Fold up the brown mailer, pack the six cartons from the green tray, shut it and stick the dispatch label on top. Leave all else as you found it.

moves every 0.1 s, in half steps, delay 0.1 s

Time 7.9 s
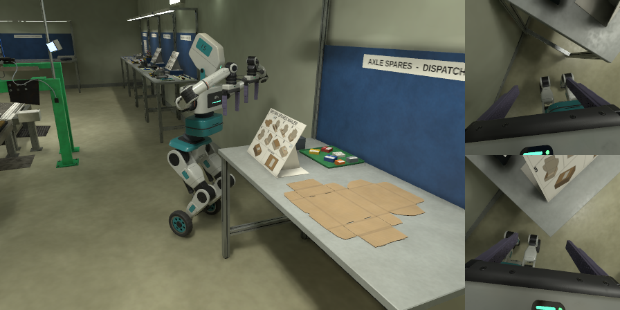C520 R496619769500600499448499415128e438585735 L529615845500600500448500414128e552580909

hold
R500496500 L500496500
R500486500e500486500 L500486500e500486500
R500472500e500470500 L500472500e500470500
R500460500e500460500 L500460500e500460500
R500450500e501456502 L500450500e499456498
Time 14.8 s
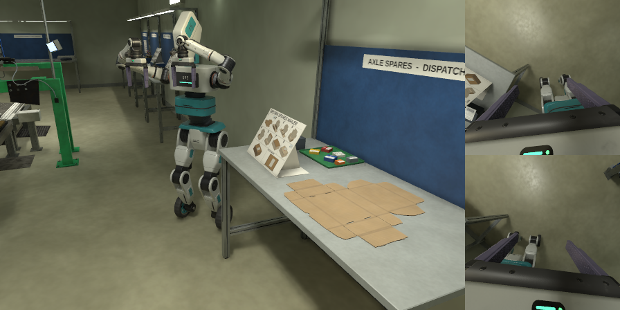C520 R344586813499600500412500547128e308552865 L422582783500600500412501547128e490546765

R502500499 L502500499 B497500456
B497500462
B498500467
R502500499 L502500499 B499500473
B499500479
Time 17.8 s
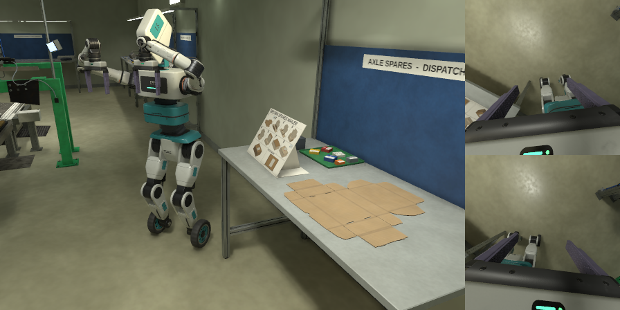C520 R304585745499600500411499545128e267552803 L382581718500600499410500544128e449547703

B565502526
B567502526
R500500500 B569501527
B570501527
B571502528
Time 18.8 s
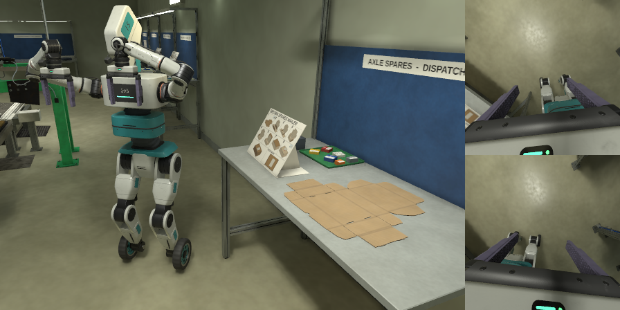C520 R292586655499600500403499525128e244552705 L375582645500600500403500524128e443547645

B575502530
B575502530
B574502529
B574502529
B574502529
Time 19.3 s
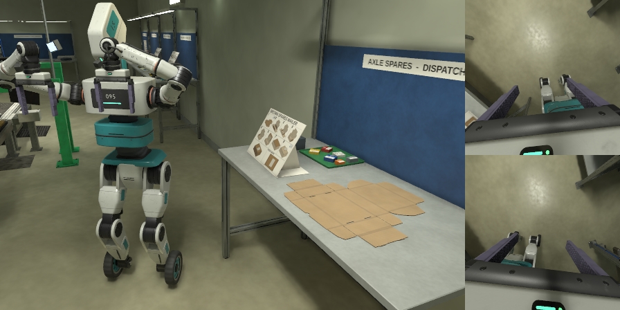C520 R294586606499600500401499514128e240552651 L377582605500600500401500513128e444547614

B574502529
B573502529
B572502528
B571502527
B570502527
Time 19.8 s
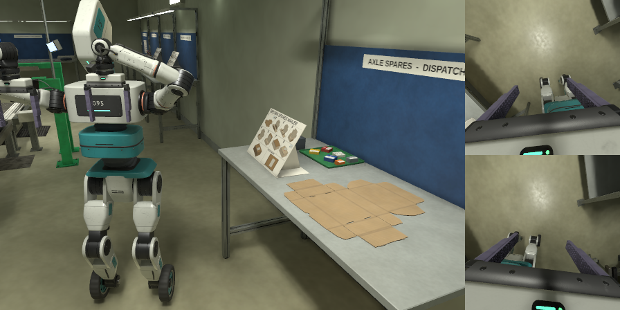C520 R301586559499600500400499503128e243552597 L383582568500600500400500502128e450547584

B568502527
B567501527
B565501526
B563501525
B562502524
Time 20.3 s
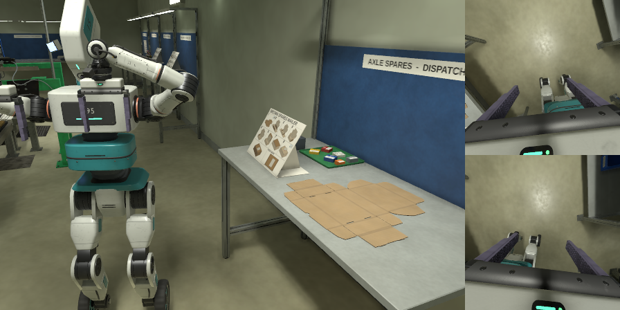C520 R312586517499600500400499492128e250552548 L393582534500600500400500492128e457547556

B560502523
B557501522
B555501522
B553501521
B550501520
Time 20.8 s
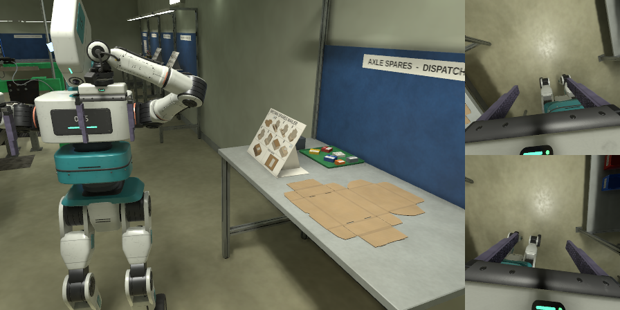C520 R325586481499600500401499484128e261552506 L404581506500600500401500483128e466547533

R500500500 B547501518
B544500517
B542500516
B539501516
B536501514
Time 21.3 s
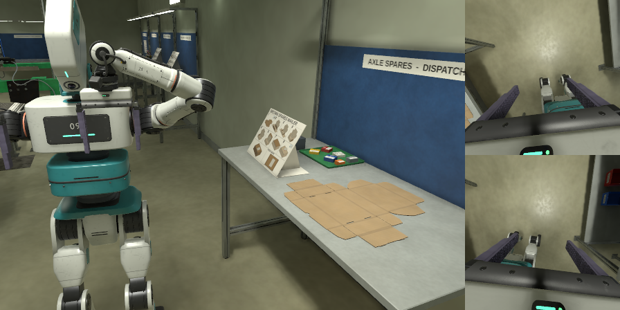C520 R336586457499600500403499478128e271552474 L413582486500600500403500477128e475547515

B532500513
B529500511
R498500501 B526500510
B523500509
B520500508
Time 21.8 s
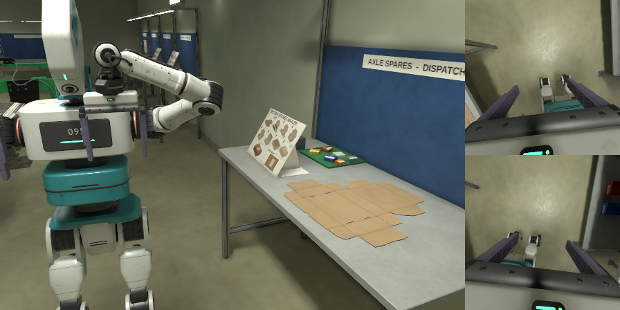C520 R346586437499600500404499473128e280552453 L422582470500600500404500472128e481547504

B517500507
B513500505
B509500503
B505500502
B502500502
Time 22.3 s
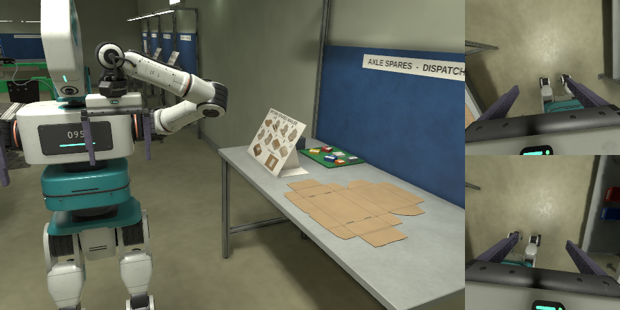C520 R350586430499600500404499471128e285552443 L426582464500600500405500470128e485547498

B502500503
B505500508
B509500515
B514501523
R503500499 B517501529
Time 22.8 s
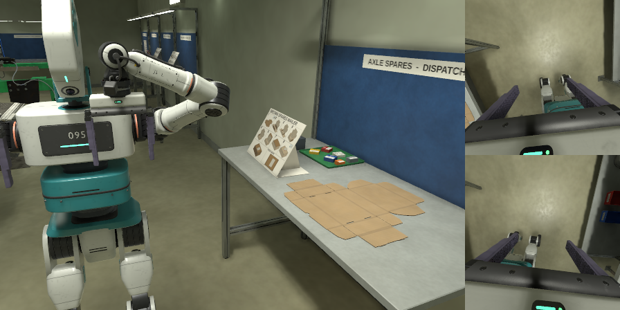C520 R353586428500600499405499468128e288552439 L428581464501600500405500468128e486547499

B520501535
B524501541
B527501546
B530501552
L502500501 B533501557
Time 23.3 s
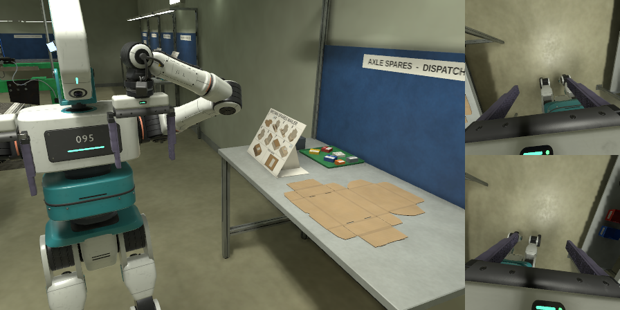C520 R377586414499600499412499453128e308552417 L444582462500600500412500453128e495547505

R502500501 B536502562
B538503566
R503500499 B540503570
B542503573
B544503576
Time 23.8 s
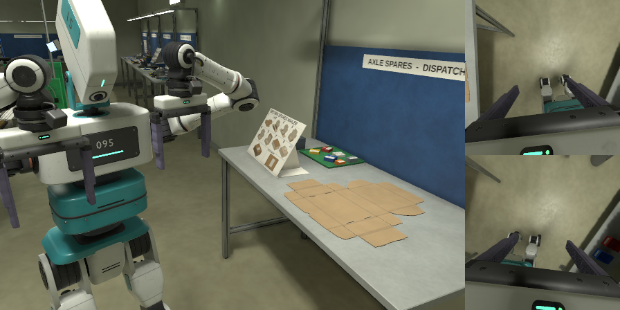C520 R417586400500600499426499433128e347552387 L470581464501600500427500432128e508547518

B545503578
B546503580
R501500502 B547503582
B548504583
L501500502 B548504583
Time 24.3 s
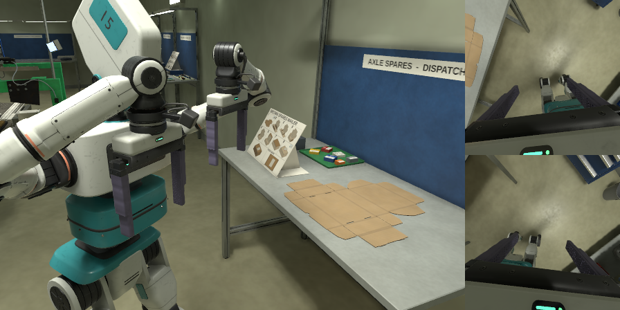C520 R468586398500600499450499413128e405552364 L499581475501600500451500413128e518547538

B548504582
B547503582
B546503581
B545503579
B544503576
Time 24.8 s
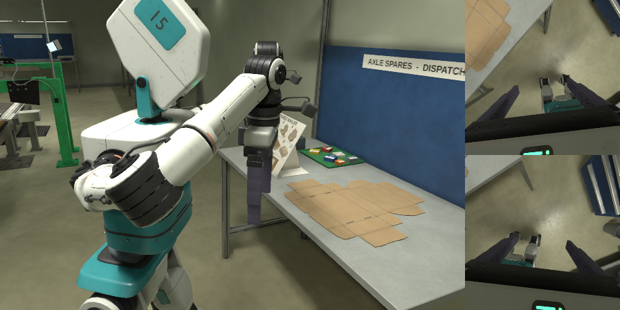C520 R518586412500600499480499402128e469552360 L524581495500600500481500402128e522547561

B542503573
B540503570
L498500500 B538503566
B536502562
B533501557
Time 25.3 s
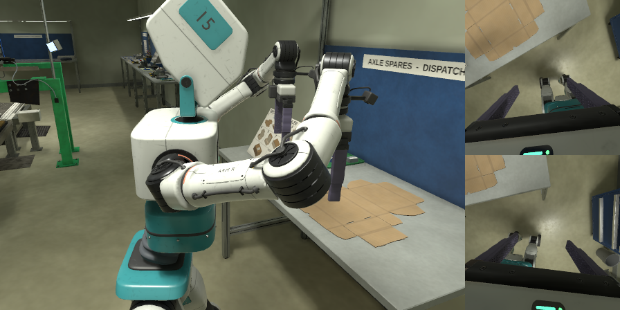C520 R556586437500600499507499400128e524552374 L539582518500600500508500400128e520547581

B530501552
B527501547
R498500500 L500500500 B524501541
B520501535
R499500498 B517501529
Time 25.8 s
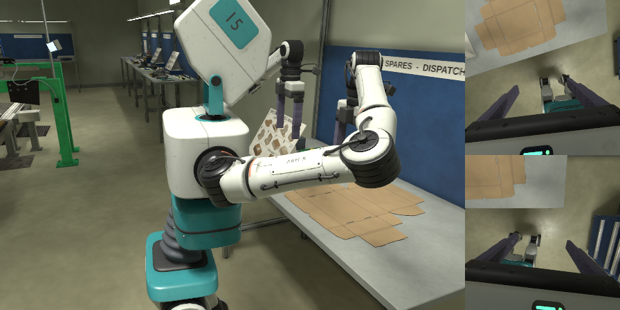C520 R577586459500600499525499403128e559552392 L546582535500600500526500403128e515547595

B513500523
B509500516
R499498497 B505500509
R499498497 L499500497
hold
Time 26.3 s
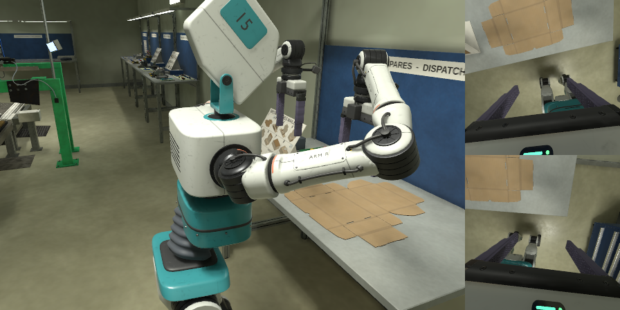C520 R584586467500600499532499405128e572552401 L547582542500600500532500405128e512547600

hold
hold
hold
B501500502
B507500513
B515500527
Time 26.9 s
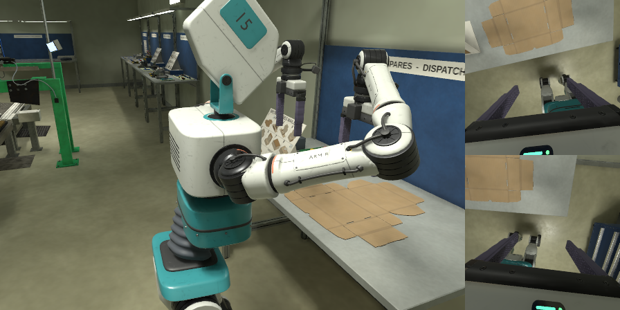C520 R584585467501600500532499405128e572552401 L547582541500600501533500406128e512547600

B519501533
B515501525
hold
hold
hold
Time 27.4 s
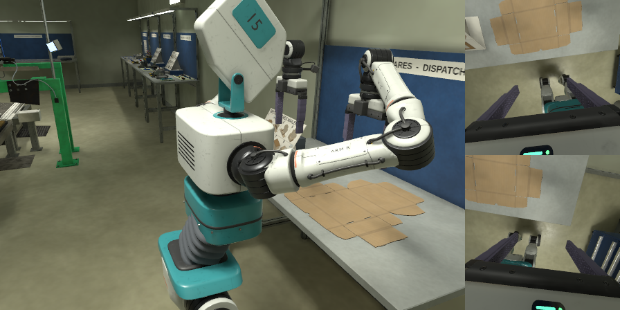C520 R591586479500600499539499408128e586552413 L549582550500600500540500408128e509547605

hold
hold
hold
hold
L503520508498500495460e483506514
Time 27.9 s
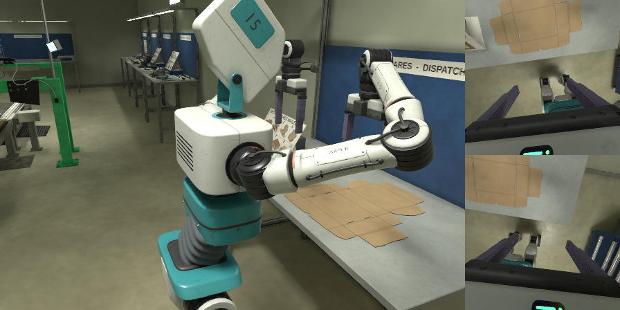C520 R591586478501600499539499408128e585552412 L548582549500600500540500408128e509547605

L508542517494498489460e468520530
L511564526492498483460
L515578530489498480500
L516582535490496478460
L515582537490496478460
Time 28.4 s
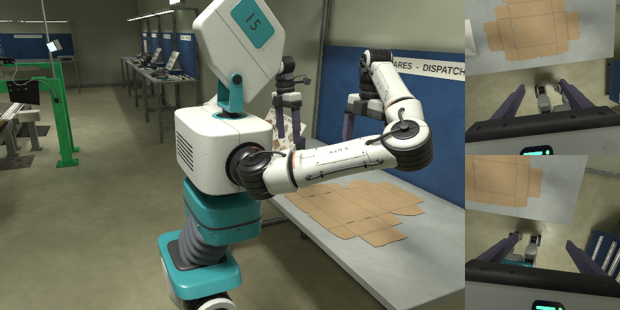C520 R591586478500600500539499408128e585552412 L552597555514599494541488410083e500556614

L515580532490496478460
L513580531490496478460
L515582532490496478465
L516582535490498478500
L516580533490498478500
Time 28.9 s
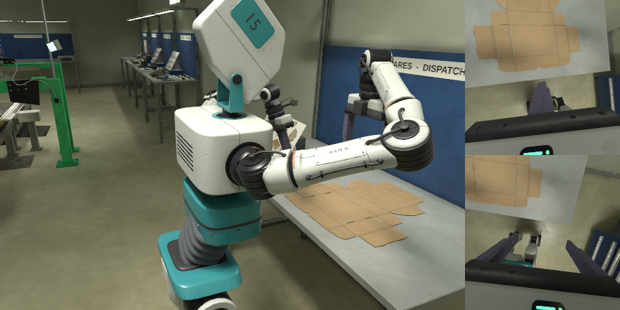C520 R591586478500600500539499408128e585552412 L556620565534593485540471413000e479573623

L517574531490496478500
L515562526491496481500
L513546521493498486500
L506524511497498492500
hold
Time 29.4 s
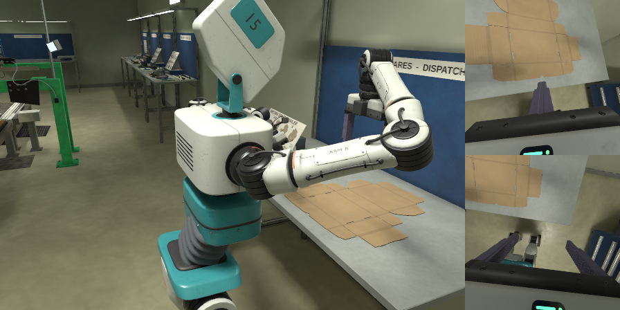C520 R591586478500600499539499408128e585552412 L559637572549584478536458417000e461581624

L500500500
hold
hold
R497500501
R492504508503502503500
R485506515507504509500
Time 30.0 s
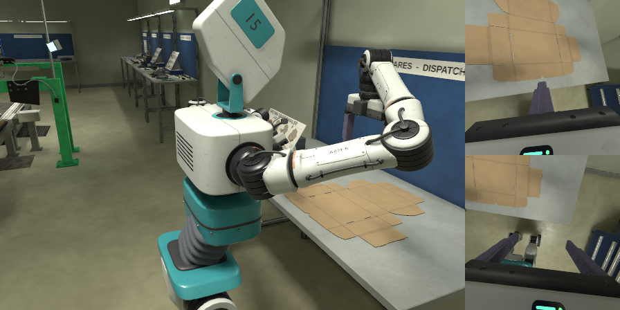C520 R591586478500600499539499408128e585552412 L560637572550584479536457417000e460582624

R478510521509506515500
R469510526513508521500
R461510531515510526500
R451508538516512529500e511532500
R443502543517514536500e512538503
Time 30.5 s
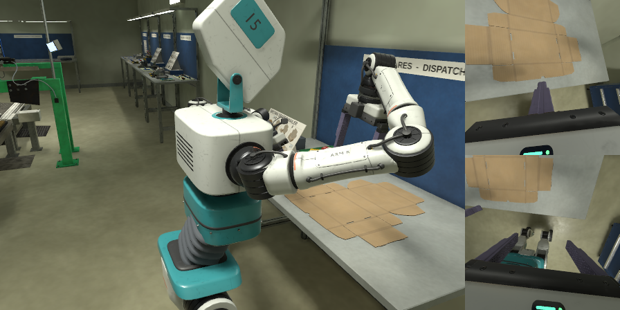C520 R583588485485598510532514406128e586555412 L560637572550584479536457417000e460582624

R437494547518518545500e511542500
R434484548517522551500e510546498
R432470547517524557500e507546494 L500500500
R430456546516526565500e505548493
R438438543511528572500e504558491
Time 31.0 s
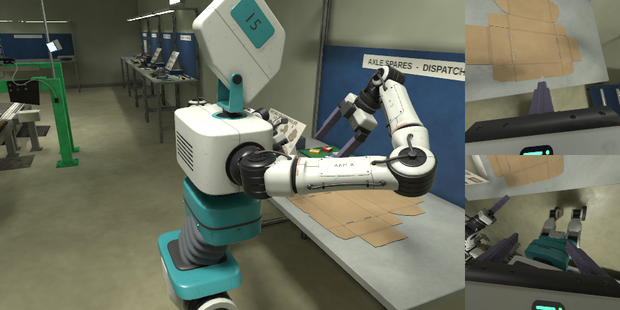C520 R566585498449581531503537407128e589567412 L560637572550584479536457417000e460582623

R449422537508530579500e502560494
R464406533504528588500e498562488 Le500496500
R484392523499526595500e494564484
R511382515494524602500e489568485
R541378506491520609500e486570483
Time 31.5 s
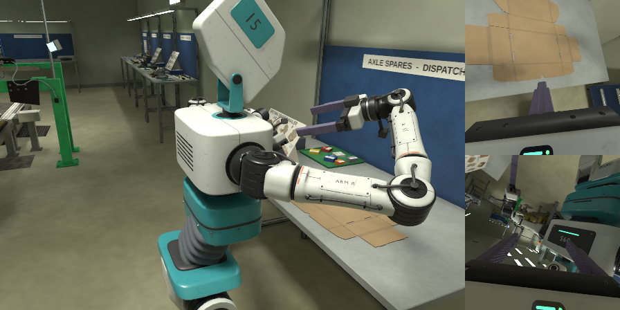C520 R554561507419524553451522415128e589582409 L560637572550584479536457417000e460581624

R574380495488514615500e480570481
R607394483488506621500e476570479
R640412473488500625500e471566477
R667438465489494628500e465566474
R684470465490488631500e463562475
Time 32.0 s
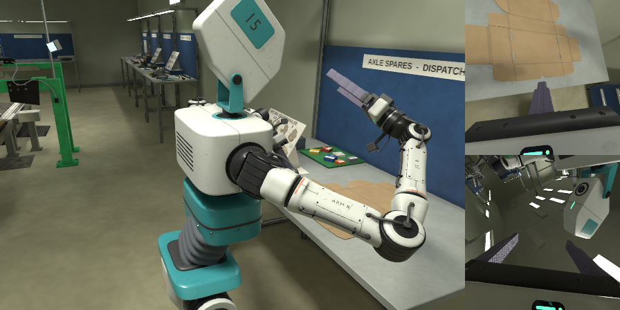C520 R577531505442449564458452423128e583600404 L560637572550584479536457417000e460581624

R675510487492492621500
R632540532487502592500
R576560576478510562500e494520508
R537576607469512543500e505510519
R518592627460506542500e516506535
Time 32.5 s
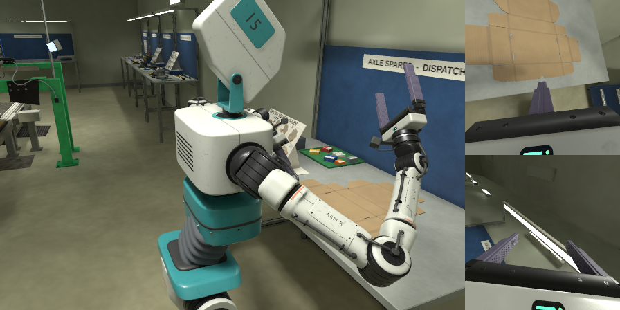C520 R617535508505430571520431431128e577611401 L560637572550584479536458417000e460581624

R520616643457494556500
R521646661457480580500
R514664667459476598500e536488589
R496668657460480600500e534478593
R480664635459488596500e528472592
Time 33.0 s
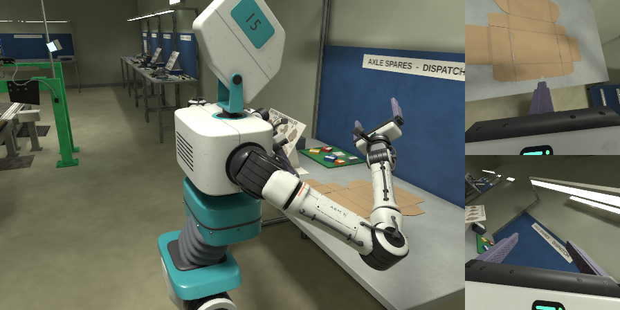C520 R623570548527474593571440463128e584612418 L560637572550584479536458417000e460581624

R465660613457496586500e523466590
R457656590456504577500e518462586
R456648568453512569500e512460583
R459636546453520560500e509452582
R464622524455526550500e503452575
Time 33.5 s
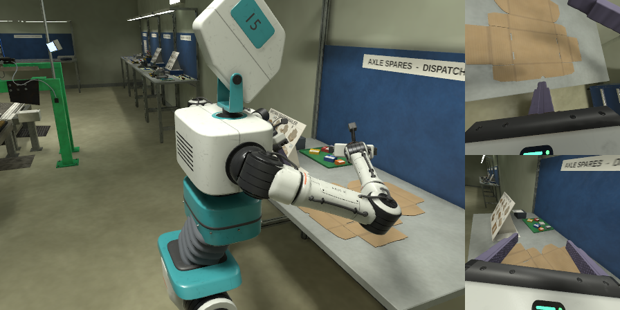C520 R614614577524533591597501475128e589604442 L560637572550584479536458417000e460581624

R474608504457530540500e498456566
R482592490460534533500e494456565
R491576481463536526500e491458561
R498560473467536516500e489460556
R505548467469536511500e487464547
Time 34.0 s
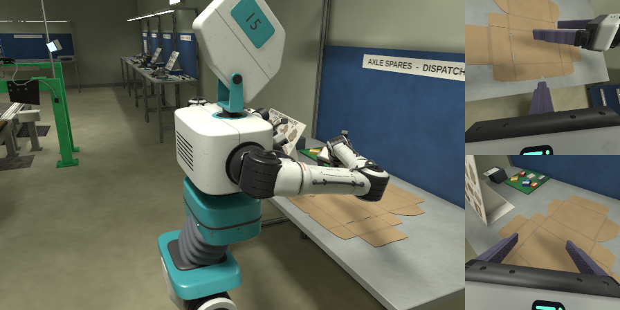C520 R608642578527573563580519443128e588592460 L560637572550584479536458417000e460581624

R509534465473536506500e486466544
R510522465480534502500e486470542
R513514469483532499500e486474533
R512508472486528498500e486478529
R510504476488522497500e488482523
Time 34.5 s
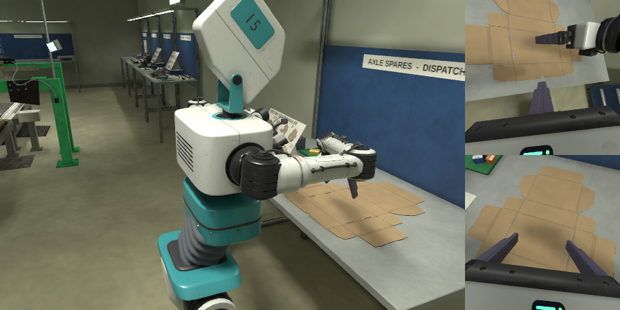C520 R610651569540585533555507417128e585584471 L560637572550584479536458417000e460581624

R510502481491518496500e490484519
R508498486494514498500
R504498491496508498500
hold
hold
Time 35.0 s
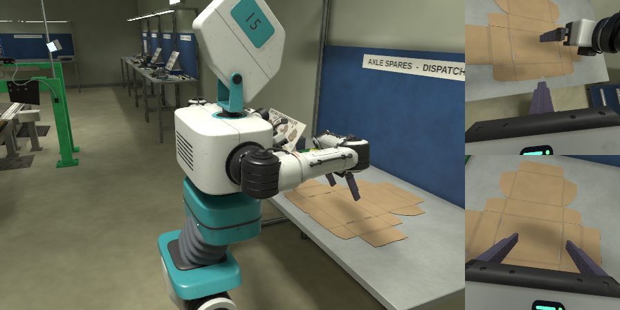C520 R612651564546586520541500409128e582580476 L560637572550584479536457417000e460581624

R500500500
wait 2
R509520504500500500482 L497508488497502503500
R519544510 L492514473496504505500
R528566516501500498500 L489522459492506508500
R533574520 L486526446490508509500
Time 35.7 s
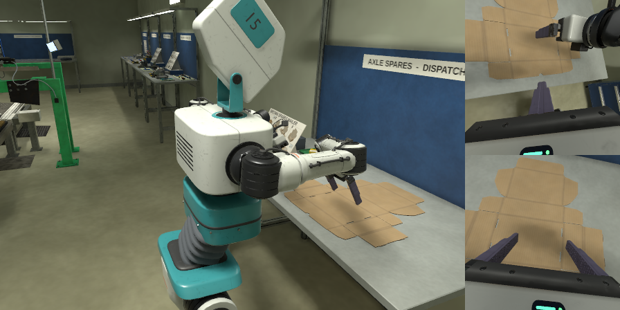C520 R615658565546586520541499409128e581583477 L558639568547585476536456417000e462581624

R527568518 L486526442490508509500
R517556512 L483526443490506509500
R509542504 L482528445489506511500
R504532502 L481530446489508511500
R502524501501500498500e493506506 L483534449489506506500
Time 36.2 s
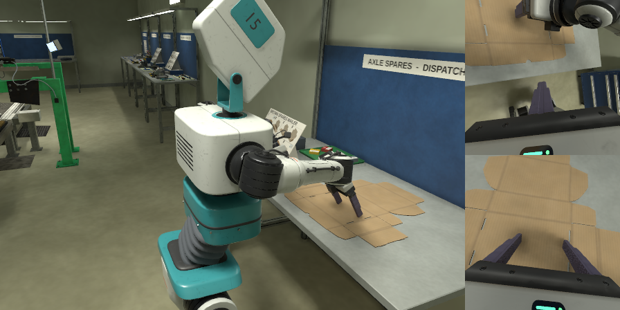C520 R620673568547586520541499409110e575594483 L554647552537586464534451420000e469585624

R499528497 L485540453490504502500
R495528481498500504500 L489546459490504502500
R493528460497500507500 L491548464490504502500e514518497
R489530434494502508500 L490550467491502501500
R485530418493504510500 L490548472492500499500
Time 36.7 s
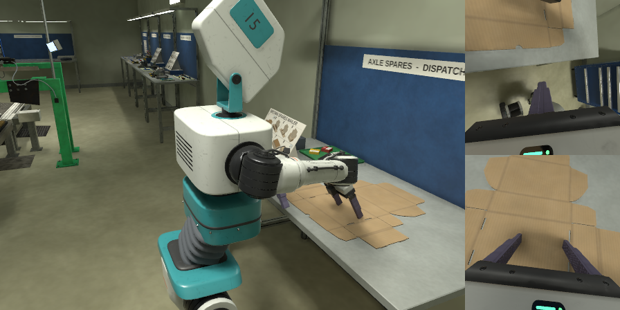C520 R620673564548585521541499409109e578593480 L550659540534583455532445423000e474590623

R484530410495504513500 L495548481498496495500
R482530410494504515500e534494434 L503544488505490487500
R482530410492504514500 L507542490507488483500
R482530410492504514500 L508542492507488483500
R482530410492504514500 L509542493507488483500
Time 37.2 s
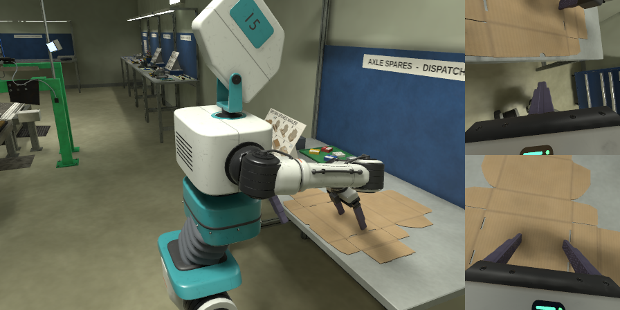C520 R616673546543588519540499409109e588590462 L549670536543580458532443424000e474599621

R483528412494506515500 L509540495507488483500
R485528424493506512500 L508534497505490487500
R486528440493504510500 L507524499504492491500
R490528461 L504512500502494494500
hold
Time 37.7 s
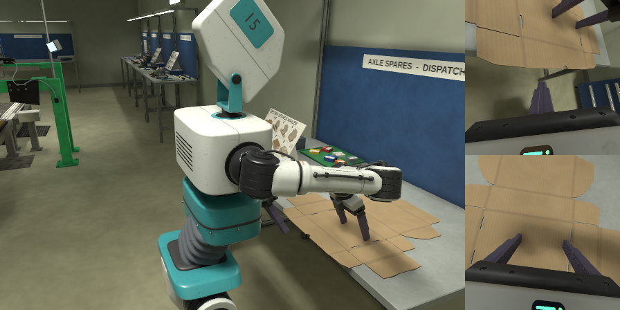C520 R613674527538591515539499408109e592588446 L551680534557575467532443425000e471610617

L502500501
hold
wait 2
L519504510502498496500
L540504519503496493500
L552488522502496494500
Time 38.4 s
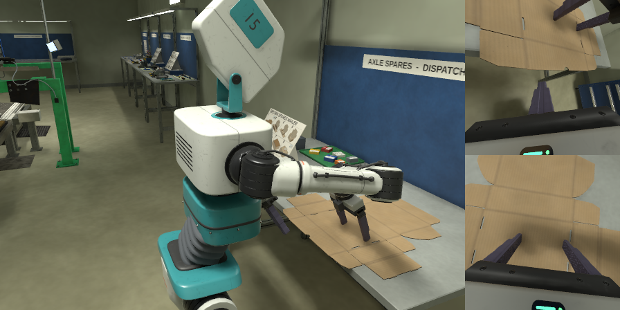C520 R613674527537591515539499408109e592588445 L552681535559574468532443425000e471611617

L553468525502496496500e525482506
Re500504500 L540446519e522466514
L536426517501500498500
R490528493497498507500 L546426515500502500500
R490528493 L559438521
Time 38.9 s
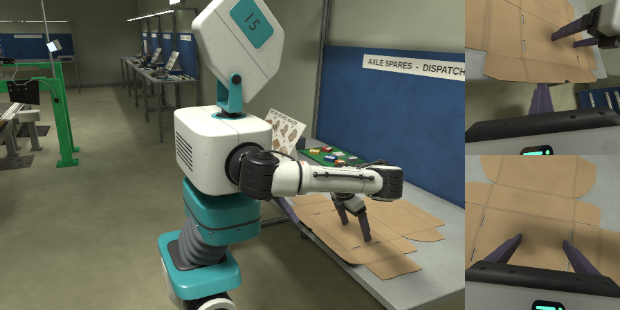C520 R614673526538591514537499407110e593587445 L561672540561573470532443425000e476606619

L570456525500502500500
L574474529499502502500
R490528493 L573494529497504507500
L566510528495508513500
L556524526492514518500e551478491
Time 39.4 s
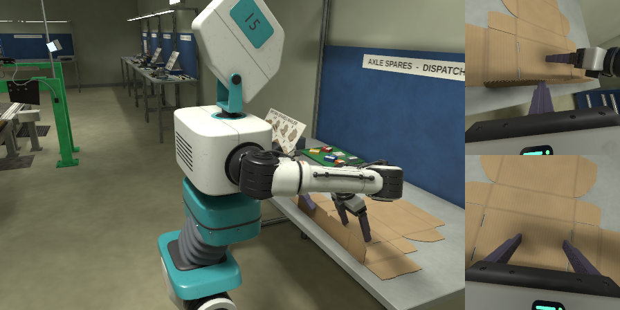C520 R614674526537592514537499407110e593587445 L579660546557575467532443425000e486598619

L548530525491516520500
L539534521493514517500
L532536518495510511500
L521534511499504506500
L509528508
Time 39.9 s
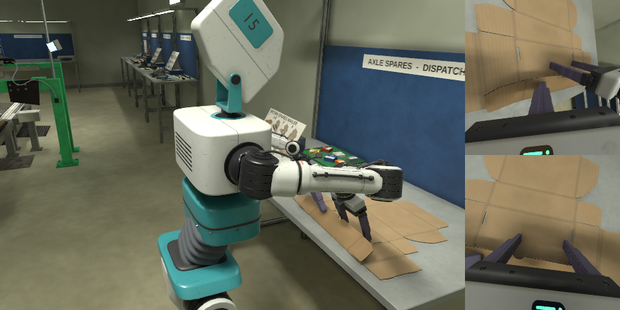C520 R614674526538592514537499407110e593587445 L589665550539580454531441425000e498596616

L494510508
L477490508503498503500
L456466512500500504500
L442442514496502505500
L438432517492506508500
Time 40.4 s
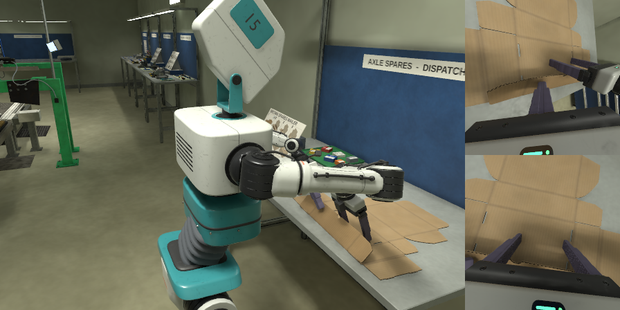C520 R614674526537592514537499407110e593587445 L584661551537580453531442425000e494594618

L433440519489510511500
L421470523486512512500e435480516
L410502527489512511500
L405522529491510511500
L416532529492510509500
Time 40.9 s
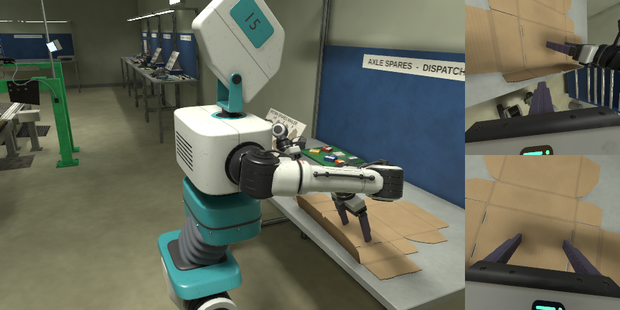C520 R614674526537592514537499407110e593587445 L564650557527578444530438428000e477588623

L464550524
L511566520498502504500
L534574517
L539568521
L548546531500500500500
